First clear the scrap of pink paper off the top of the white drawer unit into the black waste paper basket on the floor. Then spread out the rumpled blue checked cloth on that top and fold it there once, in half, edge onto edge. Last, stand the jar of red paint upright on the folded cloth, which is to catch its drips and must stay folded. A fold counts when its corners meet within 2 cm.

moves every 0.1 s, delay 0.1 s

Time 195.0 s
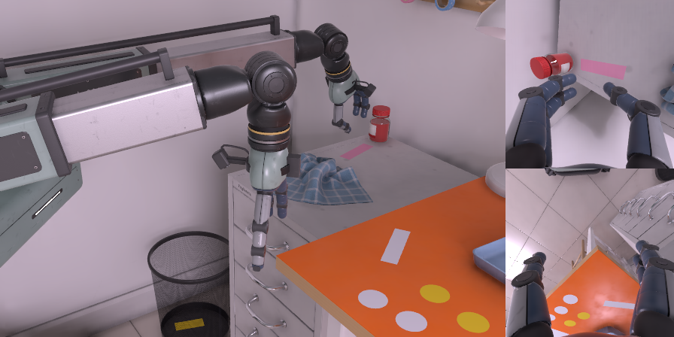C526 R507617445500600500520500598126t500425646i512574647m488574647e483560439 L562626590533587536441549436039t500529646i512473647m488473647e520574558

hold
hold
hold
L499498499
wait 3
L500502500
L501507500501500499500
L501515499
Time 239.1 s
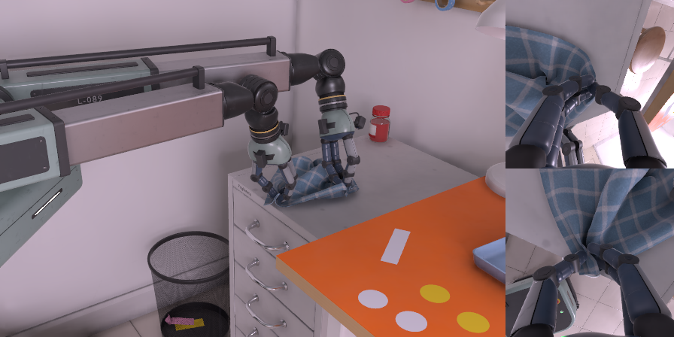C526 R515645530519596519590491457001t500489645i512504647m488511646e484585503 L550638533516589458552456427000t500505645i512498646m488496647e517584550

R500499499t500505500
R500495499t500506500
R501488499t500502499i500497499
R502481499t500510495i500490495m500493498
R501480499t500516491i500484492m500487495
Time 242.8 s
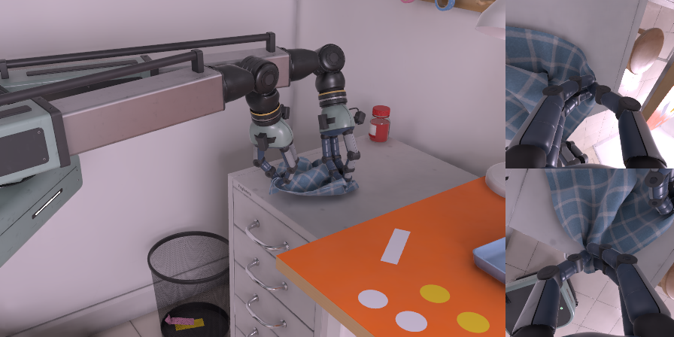C526 R515635530519596519590490458000t500493645i512504648m488507645e484578503 L550635534516589458553456427000t500505645i512498646m488496647e517581550

R499448509502489495500 L498447517504492501500
R498441512503486493500 L498440521505491502500
R498438515503484492500 L497437525506489502500
R498439516503482491500 L498439528506488502500
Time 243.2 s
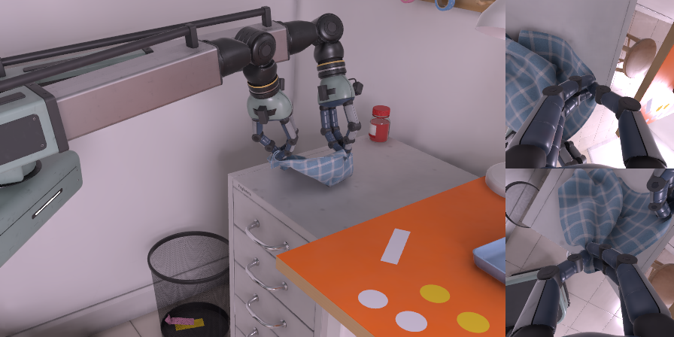C526 R515617534522594525595485471000t500493645i512504648m488507645e482562503 L549617541518592465560461430000t500505645i512498646m488496647e516564552

R499442518503481490500 L497442530507486501500
R499448518503481489500 L497447532507485501500
R499453519503480487500 L496452532508485500500
R499459519502480486500 L496458533508485500500
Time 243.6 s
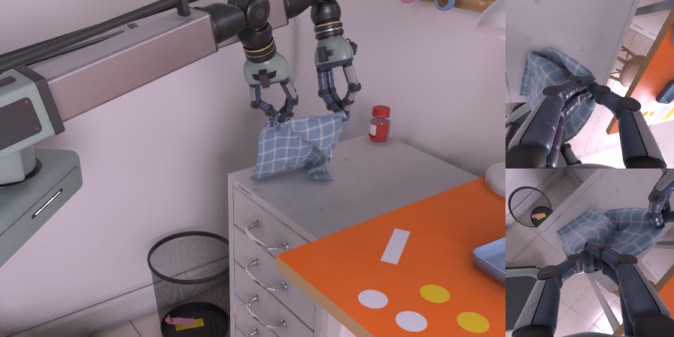C526 R515602539526591532596476488000t500493645i512504648m488507645e480552504 L549601550521594473570466437000t500505645i512498646m488496647e514551555

R499464519502480486500 L496463533508485500500
R499469519502481486500 L496470533507484500500
R499475519501481486500 L496475533507484499500
R500480520501481486500 L495482533507484499500
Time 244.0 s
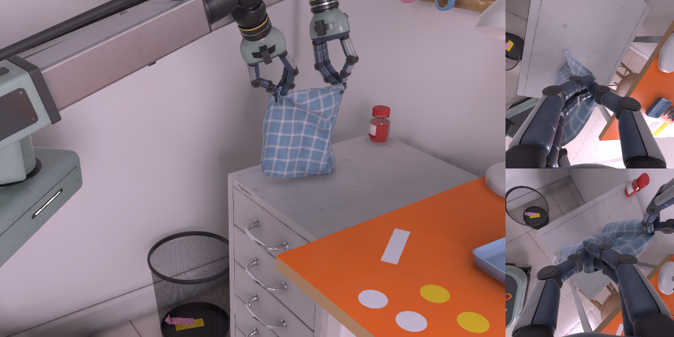C526 R515591546532586540592462508000t500493645i512504648m488507645e477545506 L548591561525596485580471447000t500505645i512498646m488496647e512540559

R500485519501482486500 L495486532507485499500
R501490517501484487500 L496491529506487499500
R501493514500487489500 L496494524504489499500
R500496510500490491500 L497496518503492499500
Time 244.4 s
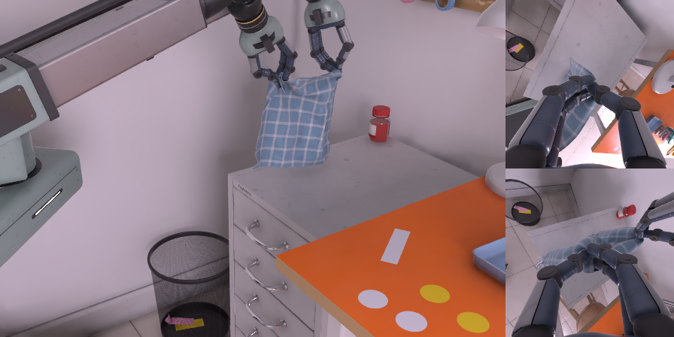C526 R515586552536581547583449524000t500493645i512504648m488507645e475543507 L546587571527596495587473458000t500505645i512498646m488496647e509536562

R500497507500493494500 L498497512502494499500
L499498506502496500500
hold
hold
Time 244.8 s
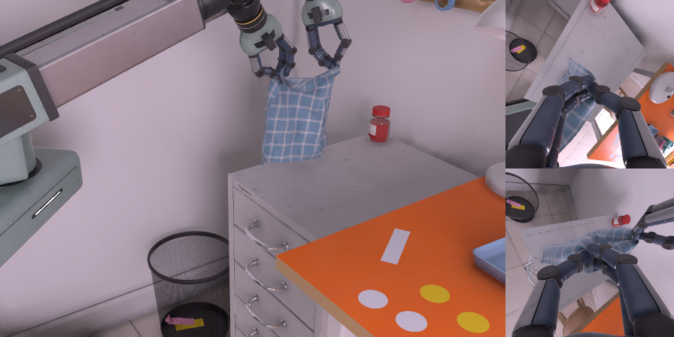C526 R515585555538579549577444530000t500493645i512504648m488507645e474544508 L546586575528596499589473463000t500505645i512498646m488496647e508535564

hold
hold
hold
hold
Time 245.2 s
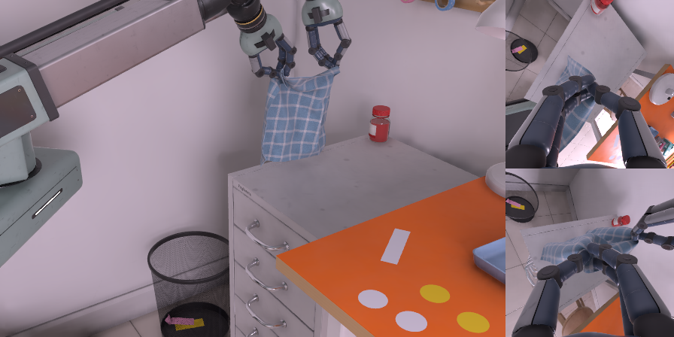C526 R515585555538578549577444531000t500493645i512504648m488507645e474544508 L546586576528596500589474464000t500505645i512498646m488496647e508535564

R500498498
hold
hold
hold
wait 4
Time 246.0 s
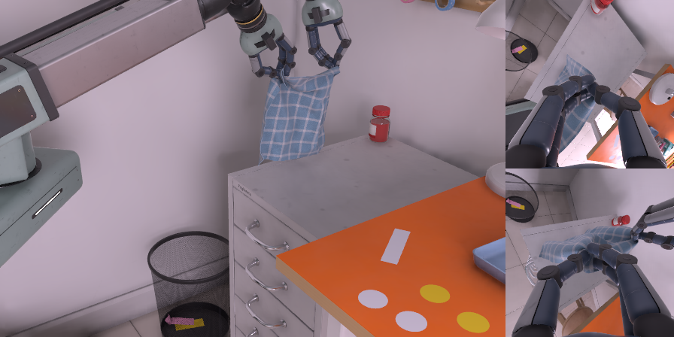C526 R515585555538578549577444531000t500493645i512505648m488507645e474544508 L546586576528596500589474464000t500505645i512498646m488496647e508535564

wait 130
R499501499499499500500 L499500499
R499505499498498500500 L498502500500498501500
R498511498496497499500 L496506501500496502500
R498517497495496499500 L495509502500495504500
R498523496493495499500 L495513502499494505500
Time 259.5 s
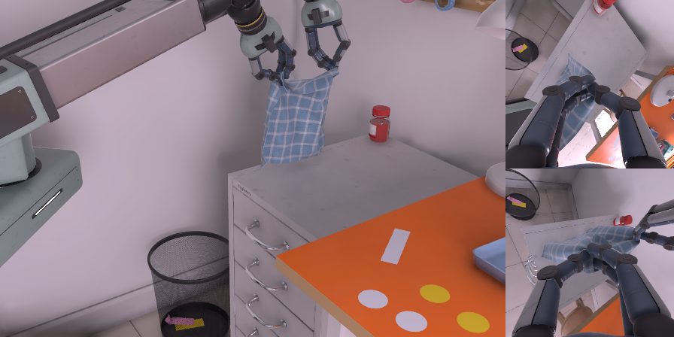C526 R515587554537580548576444534000t500493645i512505648m488507645e474545509 L545588576527596500591475466000t500505645i512498646m488496647e508536564

R500527494492495499500 L496517500499493505500
R504529490492495499500 L500521495500494505500
R508529486493497499500 L506523490500495504500
R513529481494498500500 L512526483
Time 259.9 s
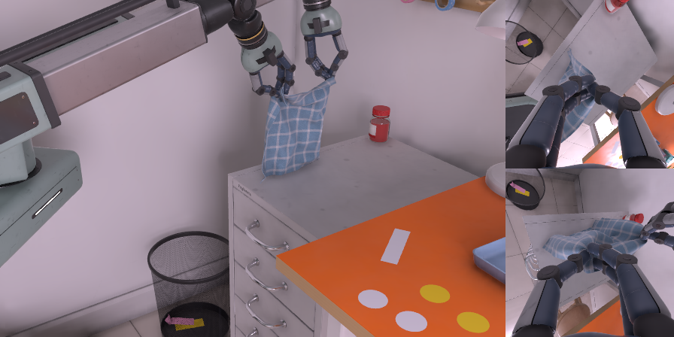C526 R515596553535583543573447542000t500493645i512505648m488507645e475550510 L544593576522598501594480472000t500505645i512498646m488496647e509540564

R517529478495500500500 L518529477501498501500
R521529474495501499500 L521531473
R523530472495501499500 L524532469502500499500
R524531470495501499500 L526533468501500498500
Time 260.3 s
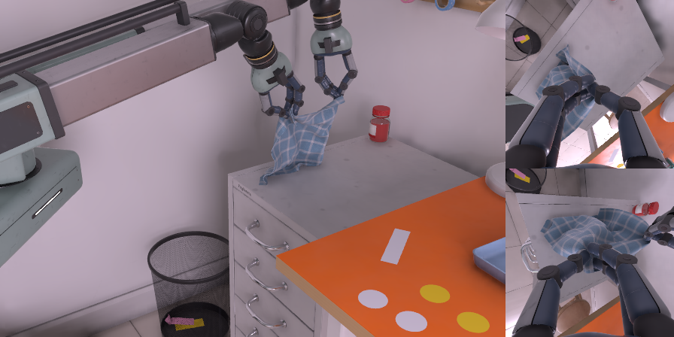C526 R521606546536585539573449545000t500493645i512505648m488507645e479557507 L550603569520598502595481474000t500505645i512498646m488496647e515547558

R525531469496501499500 L527533466502500497500
R525532469496501498500 L526535467
R525533469496501498500 L526535467502500497500
R524535470496501498500 L525537468501500496500
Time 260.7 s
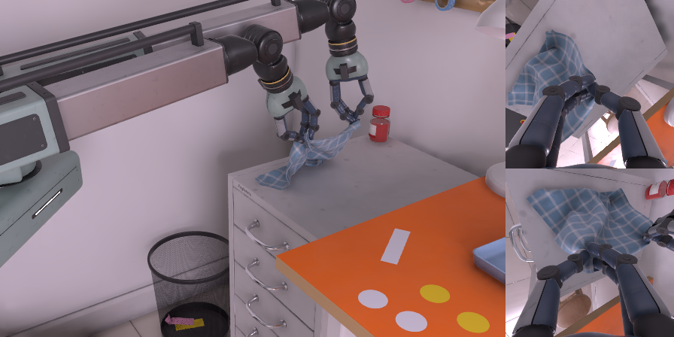C526 R530617535537586534573450547000t500493645i512505648m488507645e487567500 L559615558522597504594479474000t500505645i512498646m488496647e522560547

R523536472496501497500 L524538469501500495500
R522537473497502497500 L523539469501500495500
R521537474497501497500 L522540471502500495500
R520536474498501497500 L522539472502500495500
